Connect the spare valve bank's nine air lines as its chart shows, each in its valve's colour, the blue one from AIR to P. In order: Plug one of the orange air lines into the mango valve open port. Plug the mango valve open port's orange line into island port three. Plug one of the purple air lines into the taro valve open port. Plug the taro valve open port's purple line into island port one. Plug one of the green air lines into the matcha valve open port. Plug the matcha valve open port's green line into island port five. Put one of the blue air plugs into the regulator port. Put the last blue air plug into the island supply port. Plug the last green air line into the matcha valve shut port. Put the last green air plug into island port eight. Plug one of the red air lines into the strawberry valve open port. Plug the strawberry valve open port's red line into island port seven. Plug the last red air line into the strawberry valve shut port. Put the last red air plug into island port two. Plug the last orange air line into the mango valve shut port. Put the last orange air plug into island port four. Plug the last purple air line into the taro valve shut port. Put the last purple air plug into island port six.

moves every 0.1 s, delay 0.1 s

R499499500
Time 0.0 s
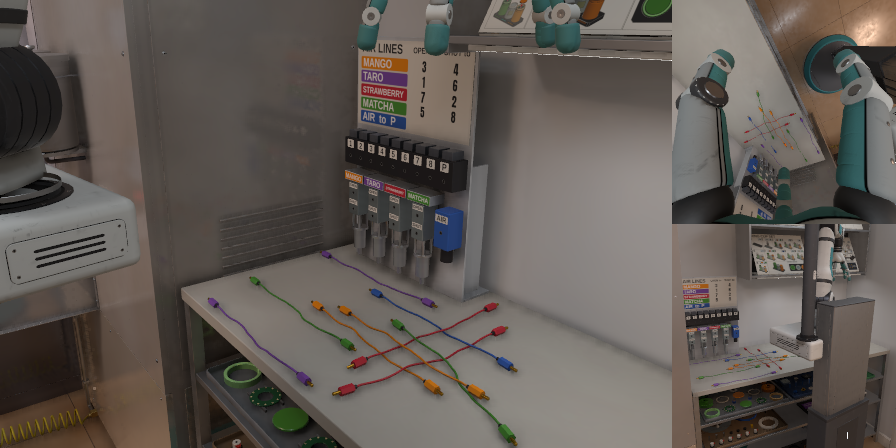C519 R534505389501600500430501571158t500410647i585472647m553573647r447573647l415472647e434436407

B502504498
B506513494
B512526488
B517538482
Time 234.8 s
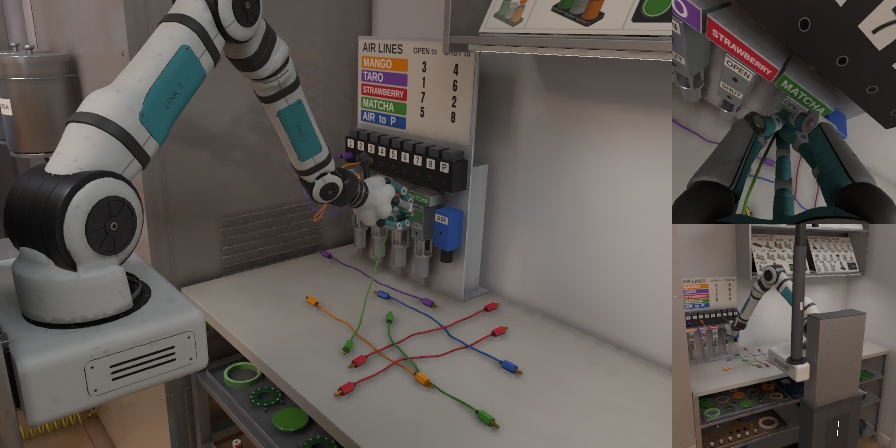C519 R542601563572543555546529416001t500490648i511497648m500502642r492510648l486492650e464497472

Rm513507507
Rm513505507
hold
R506500504
R502500502
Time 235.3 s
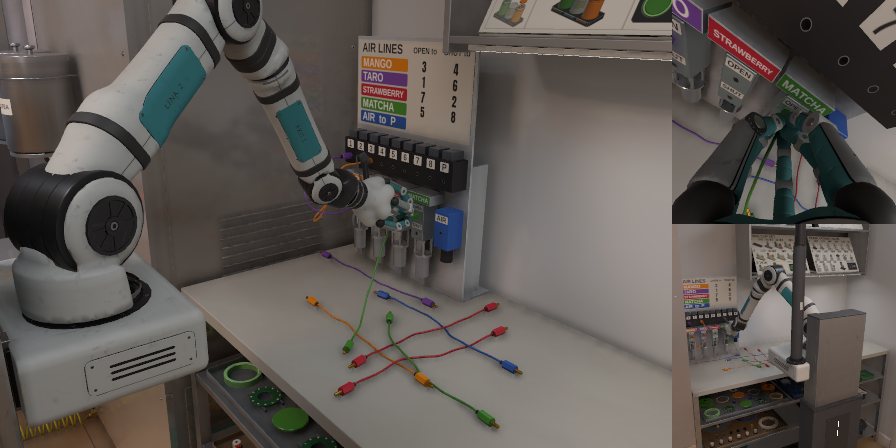C519 R542601563572543555546529416001t500490648i512498648m501503642r493510648l486493650e464497472

R499500500
R497500497
R496499497
Rm499501501
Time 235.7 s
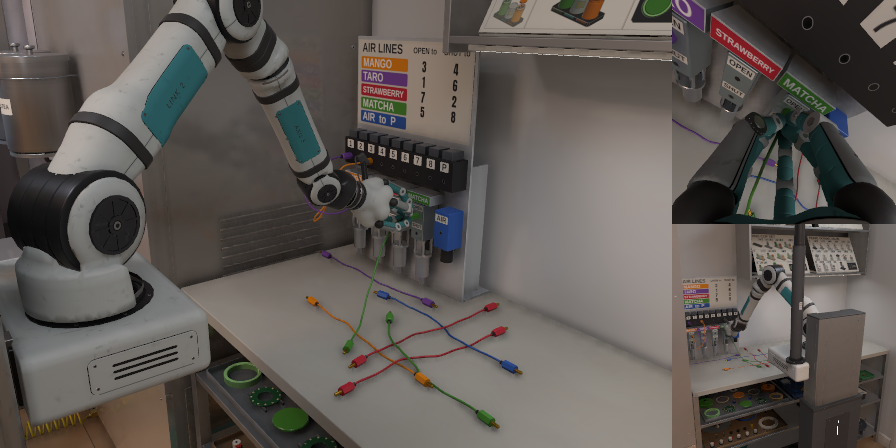C519 R542601563572542555546529416002t500490648i514497649m504503644r495511648l488493649e464496472

Rm498500500
hold
Rt500500499i494502496m501504502r503491494l506504496
Rt500489499i508497500m504507501r493505500l491499501
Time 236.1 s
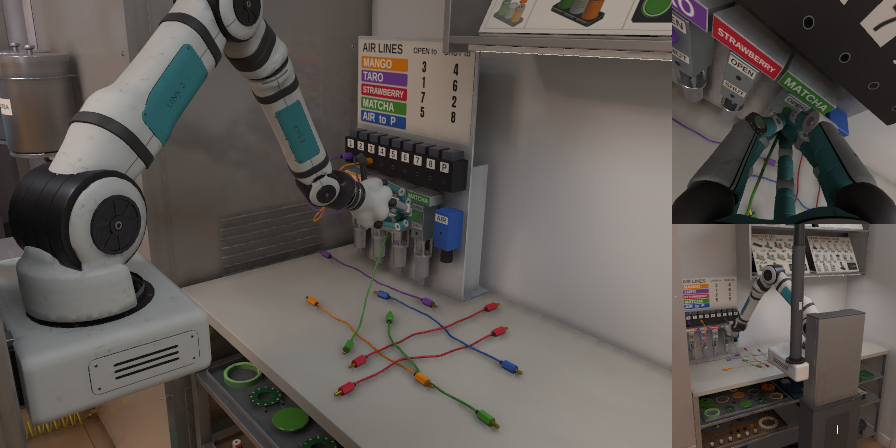C519 R541601563572542555547529416001t500491647i513496649m503503644r495511648l488494649e464496472

Rt500489499
Rt500488499i508497500m504507501r494506500l492499500
R500499498t500485500i508497500m504507501r495507500l492498500
Rt500484500i508498499m505507500r495507499l492498500
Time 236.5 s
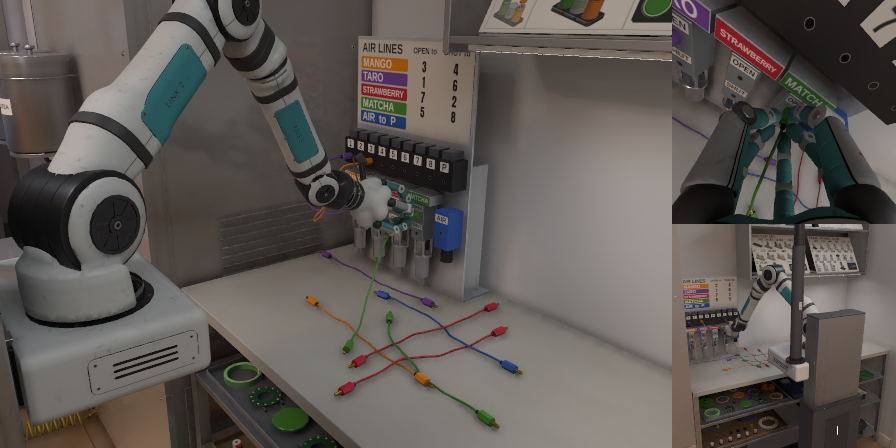C519 R541601563572542555547529417018t500480646i520493649m507509645r489515647l481494650e463496472

Ri508498499m505507500r495507499l492497499
Ri508498499m505507500r495507499l492497499
Ri508497499m506509501r493509500l492497499
Rm507510502l493498498
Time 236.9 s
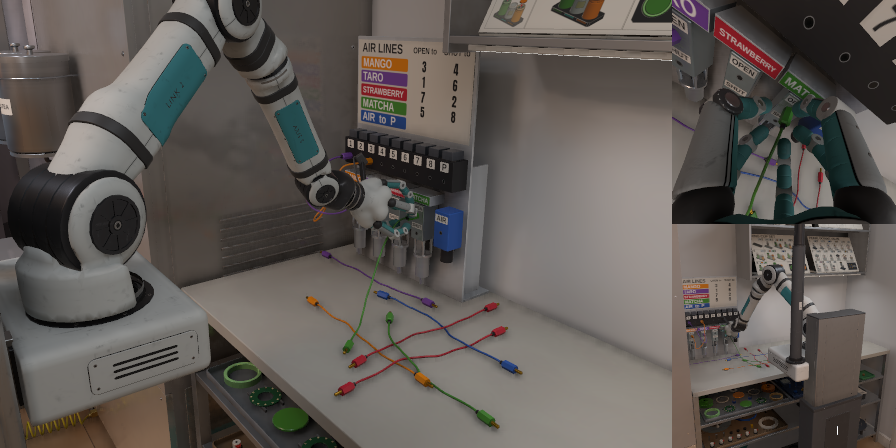C519 R541601563572542555547529417041t500464646i529491647m512517644r484523646l472491648e463496472

Rm508510502
Ri502499500
hold
Rm501502500
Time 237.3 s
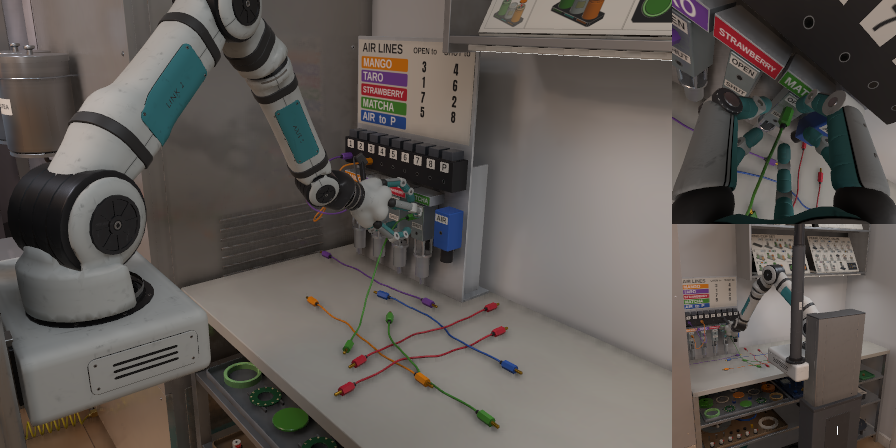C519 R541601563572542555547529417056t500464646i534489647m520528646r478530646l466489646e463496472

R497497496
R492494492
R488491490
R487491489
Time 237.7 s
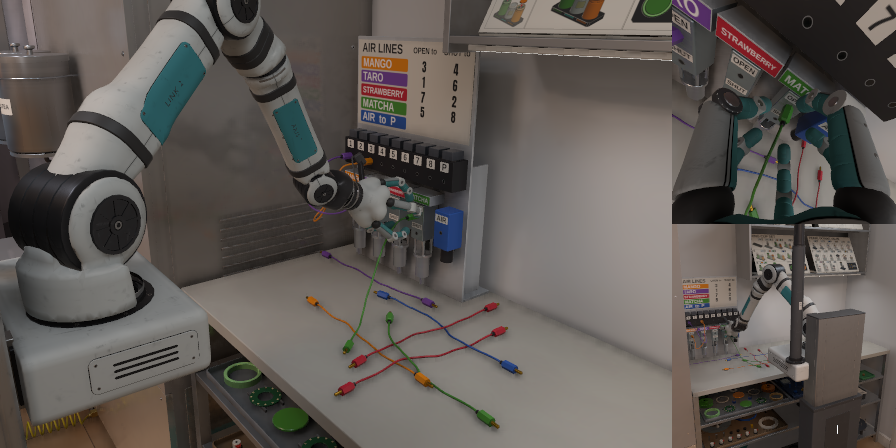C519 R539601561572542555547529417057t500464646i535488647m521529647r478530646l465489646e463495471

R482494485
R474497480
R468498477
R467499475
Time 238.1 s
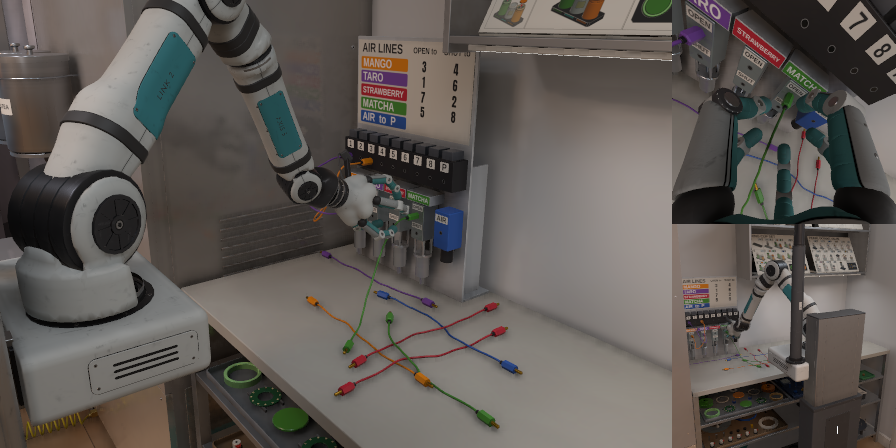C519 R531598555572542555547529417057t500464646i535488647m521529647r478530646l465489646e458489467

R468499475
R468499475
R472499478
R477499483
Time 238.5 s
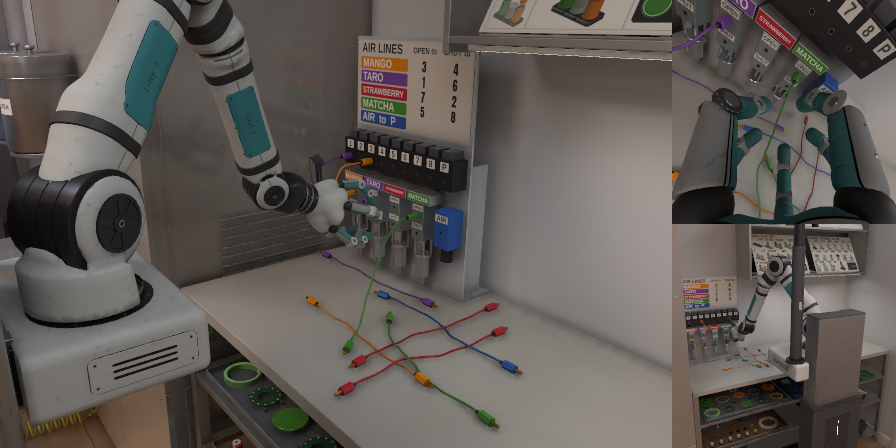C519 R517598545572542555547529417057t500464646i535488647m521529647r478530646l465489646e451484463

R486500489
hold
R499500498
hold
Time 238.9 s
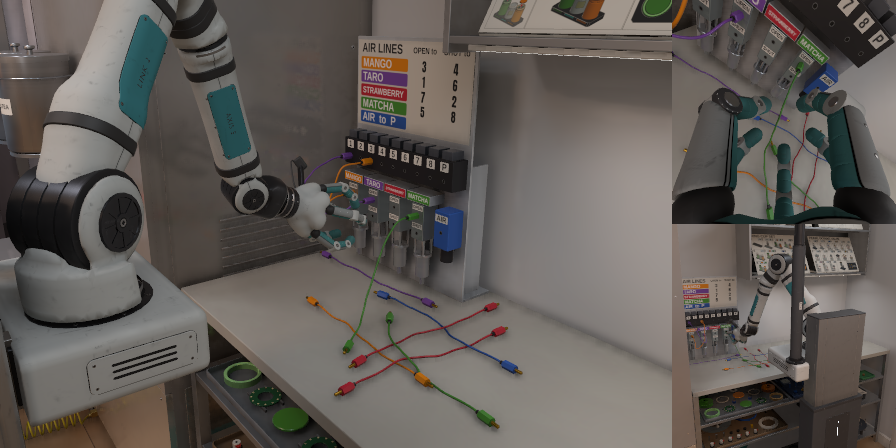C519 R510598540572542555547529417057t500464646i535488647m521529647r478530646l465489646e448482461

hold
hold
R500499497496497499500t500494498i539488503m503504498r497504498l461487503
R500499495492495497500t500498494i578475482m501502494r499501494l422475483
R500499492488492495500t500503490m499498490r502498490
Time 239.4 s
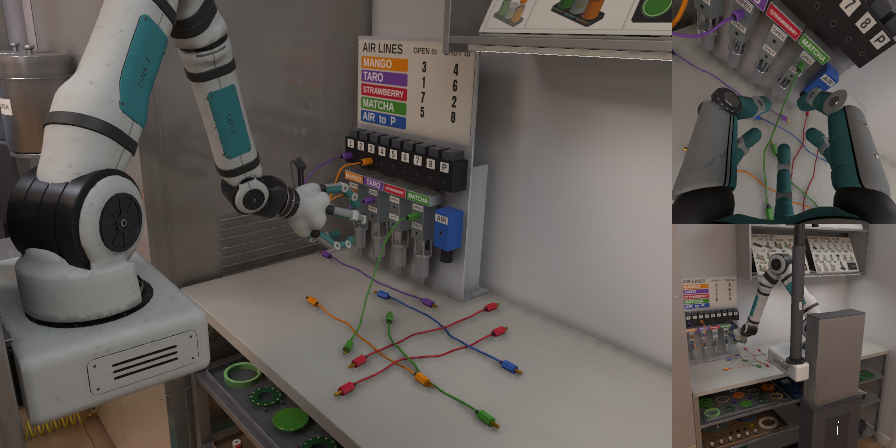C519 R510598540571543555548527417059t500462646i543486649m522530646r478531646l457486649e448481460

R499500490484489494500t500508489m496494489r504494489
R499500490483488493500t500510492m495493492r505493492
R499500490483488493500t500508496m494492496r506492496
R500501490483488493500t500505499m494492499r506492499
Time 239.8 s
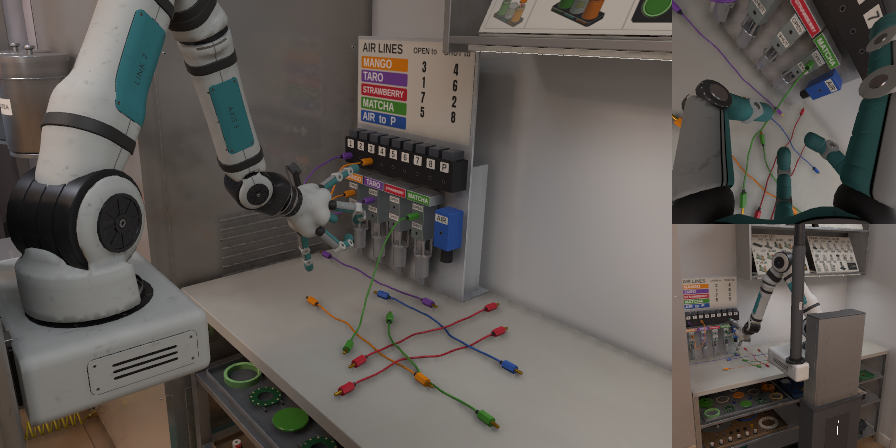C519 R509599537567549556562504422047t500469633i611464630m519525634r481526634l389464631e448479456

R500501490484487493500t500503500m497496499r503496499
R499500490484486493500t500503501m498497500r502497500
R499500490484487493500t500504500
R499500491484487493500t500496501m499498499r501499499
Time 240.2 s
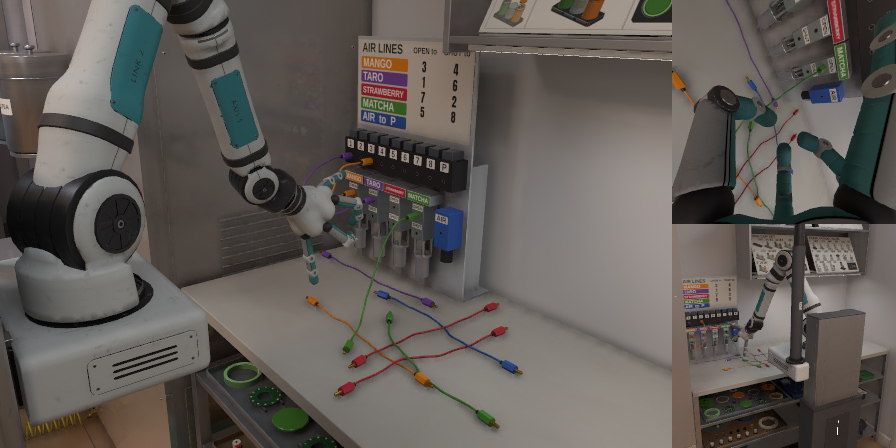C519 R509600533562556555575478438033t500475633i612464629m514519633r486519632l388464630e448477452

R499501491485486493500t500502500m499500500r501499500
R500501490485486493500
R500500490485486493500
R499500490486485493500
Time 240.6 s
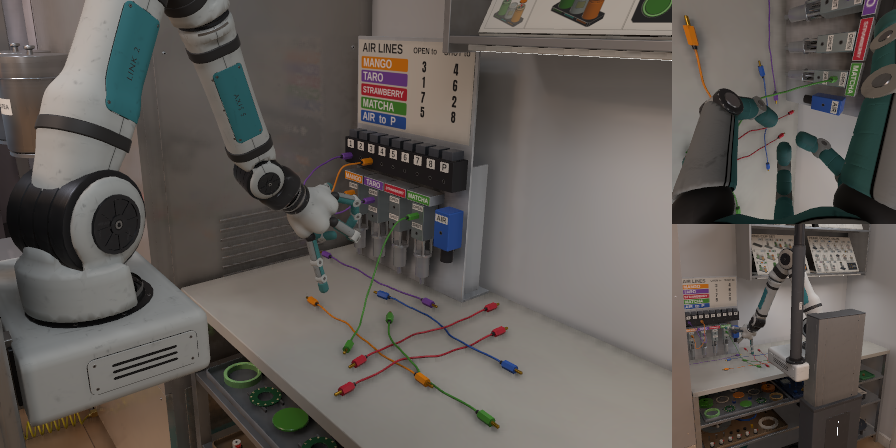C519 R509601529557562554582457462029t500476633i612464629m513518633r487518633l388464630e448475448

R499501490486485493500
R499501490486485493500
R499500490486484493500
R500500490486484493500
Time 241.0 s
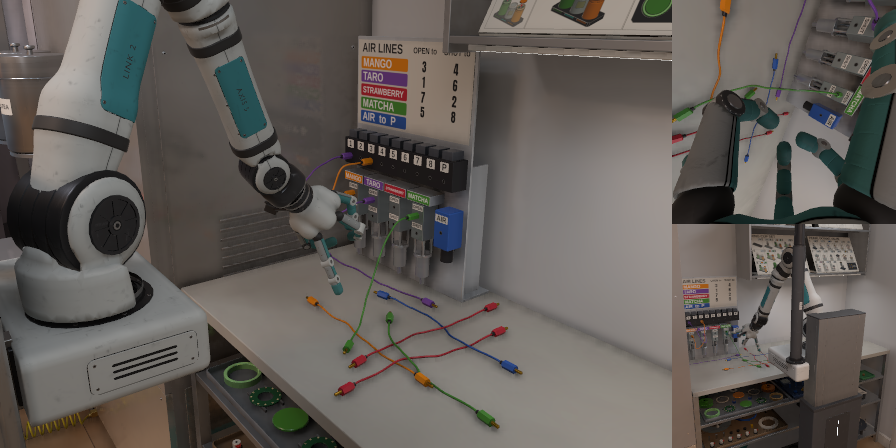C519 R508602525552567552581443492028t500478633i612464629m513518633r487518633l388464630e448474445

R500501491487484493500
R499501491488484493500
R499501490488484493500
R500501490487484493500
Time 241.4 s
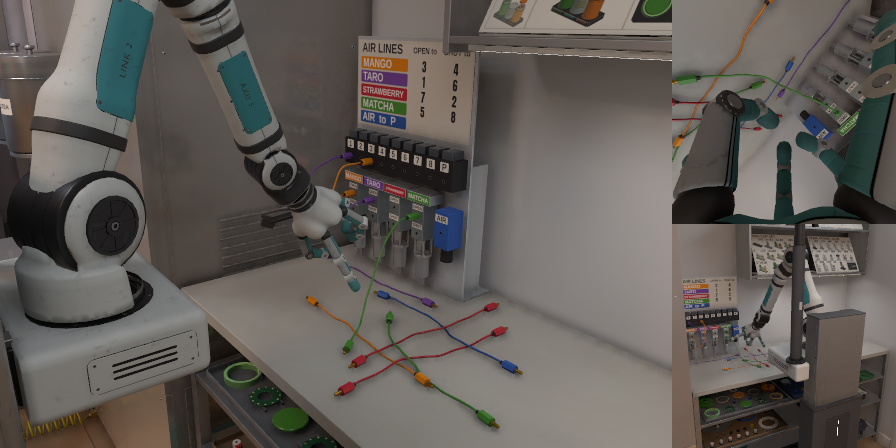C519 R508603522547572550572435524028t500478633i612464629m513518633r487518633l388464630e448473442

R500502491487484493500
R499502491488483493500
R499502491488483493500
R500503491488483493500
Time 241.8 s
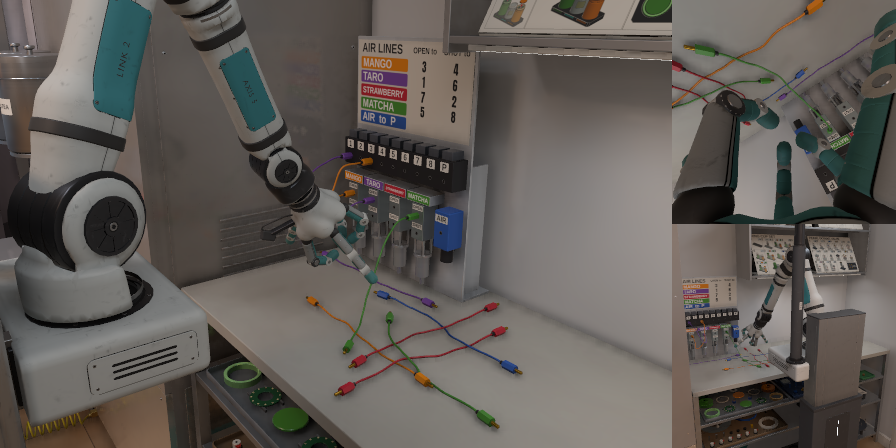C519 R508604518543577547555436553028t500478633i612464629m513518633r487518633l388464630e448472440

R500504491489482494500
R500504491489482495500
R501503492489484495500
R500502494492488497500
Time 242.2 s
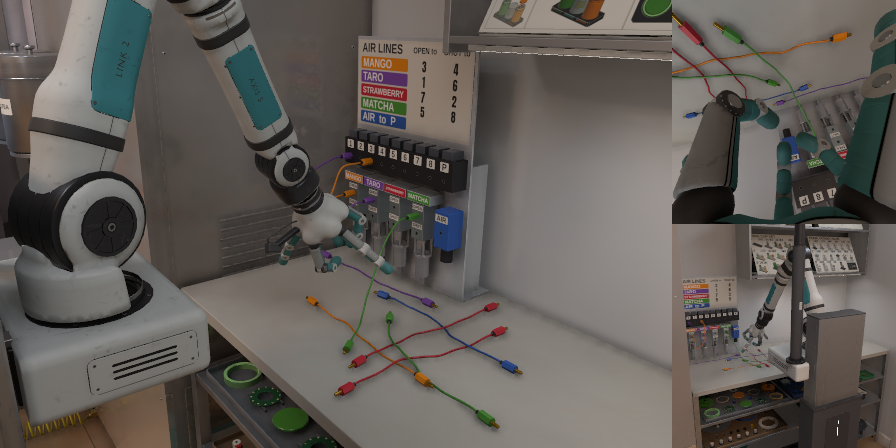C519 R507606515538581545532443576028t500478633i612464629m513518633r487518633l388464630e449472439

R500502496495492499500
R501501496496495500500
R501501496496496500500
R500501497497496499500
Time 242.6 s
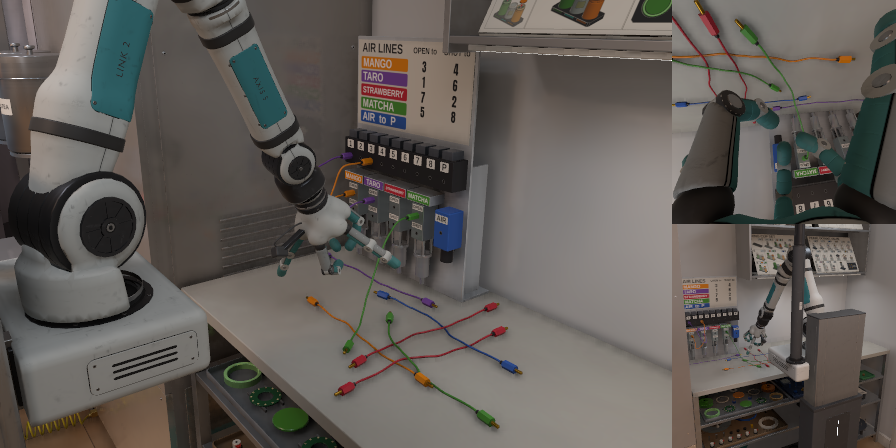C519 R508607513534584542518450585028t500478633i612464629m513518633r487518633l388464630e449472439

hold
R499499498499499500500
R500499498499499500500
R500500498499499500500
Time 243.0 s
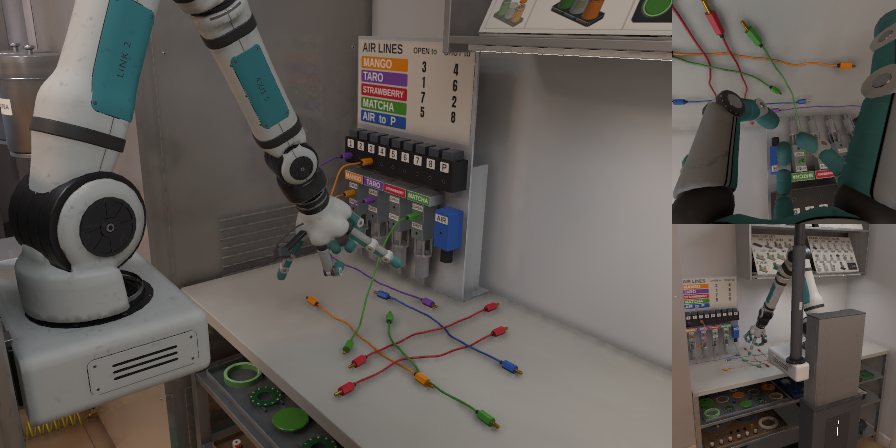C519 R507607513533585541514453587028t500478633i612464629m513518633r487518633l388464630e450472439

hold
R500499499
hold
hold
R501503498497494500500
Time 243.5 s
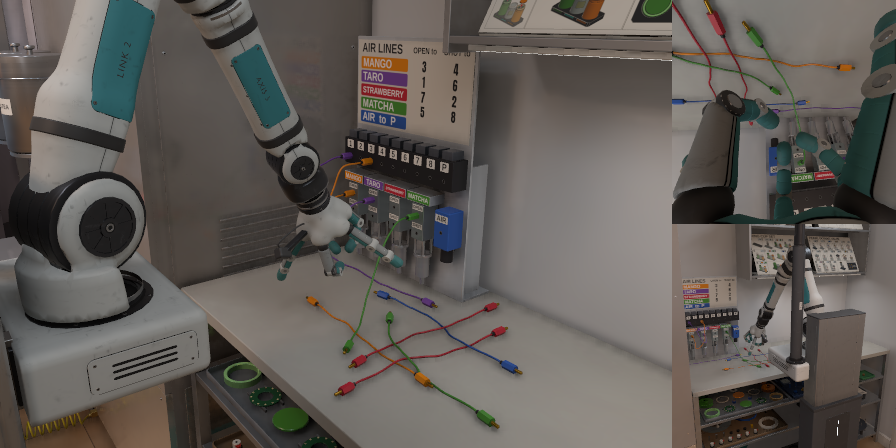C519 R508608513532585541514453587028t500478633i612464629m513518633r487518633l388464630e450472439

R501507496493488500500
R502511495489481500500
R503515493486476501500
R503516493485473501500
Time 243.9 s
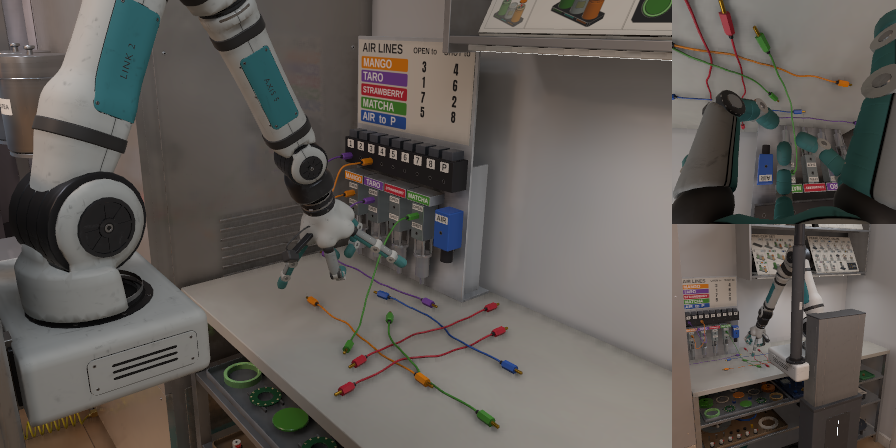C519 R508611512526589537498463593028t500478633i613464629m513518633r487518633l388464630e453473441

R503516494486472500500
R503515494487472500500
R502516493488472500500
R502516493489472499500
